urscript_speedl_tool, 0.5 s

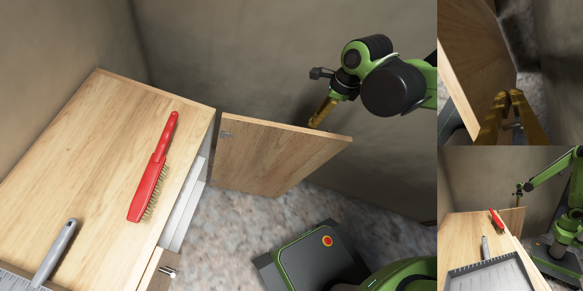R 354 606 392, -2 100 -7, 32 7 94, 0. Camera 1384, 8 90 44, 100 -9 0

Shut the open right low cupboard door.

speedl(in_tool([0.001, 0.005, 0.033, 0.00, 0.00, 0.00]), a=5)
rq_move(255)
